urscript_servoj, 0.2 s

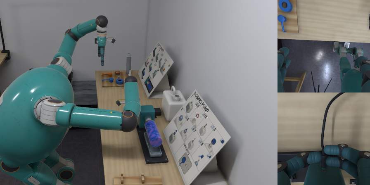R joints 109 42 -63 103 84 -99 -6, 481 -15 50, 7 0 -100, -1 100 0, 4, tips 0 -11 129, 12 8 130, -12 10 131. L joints 150 109 -79 120 -54 116 -39, 334 348 274, 0 0 -100, 0 -100 0, 126, tips 0 75 145, 12 -74 147, -12 -74 147. Torso joints 355. Base. Camera 245 -1354 938, 17 87 -46, 98 -16 6
servoj([1.9018, 0.7251, -1.0982, 1.8006, 1.4730, -1.7256, -0.1062]) # right
rq_move(248) # right
set_thumb([0.000, -0.011, 0.129]) # right
set_index([0.012, 0.008, 0.130]) # right
set_middle([-0.012, 0.010, 0.131]) # right
servoj([2.6145, 1.9025, -1.3745, 2.0936, -0.9423, 2.0191, -0.6863]) # left
rq_move(0) # left
set_thumb([0.000, 0.075, 0.145]) # left
set_index([0.012, -0.074, 0.147]) # left
set_middle([-0.012, -0.074, 0.147]) # left
set_torso([0.355])
set_base([0.000, 0.000, 0.0000])

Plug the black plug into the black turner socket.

servoj([1.8998, 0.7255, -1.1000, 1.7874, 1.4694, -1.7193, -0.1596]) # right
rq_move(255) # right
set_thumb([0.000, 0.003, 0.119]) # right
set_index([0.012, -0.003, 0.123]) # right
set_middle([-0.012, -0.003, 0.123]) # right
set_base([0.000, 0.000, -0.0003])
